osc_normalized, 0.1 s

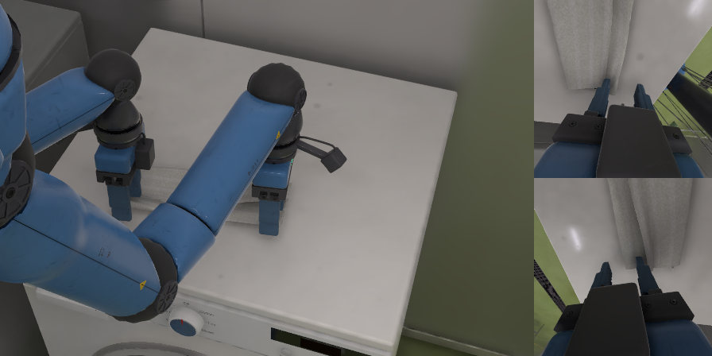R 513 -328 881, -12 -2 -99, 98 17 -12, 45. L 469 -110 880, -12 -2 -99, -98 -17 12, 45. Camera -246 -562 1820, 65 21 -73, 31 -95 1

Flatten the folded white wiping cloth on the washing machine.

[-0.025, -0.004, 0.002, 0.000, 0.000, 0.000, 0.03, -0.022, -0.004, -0.001, 0.000, 0.000, 0.000, 0.05]
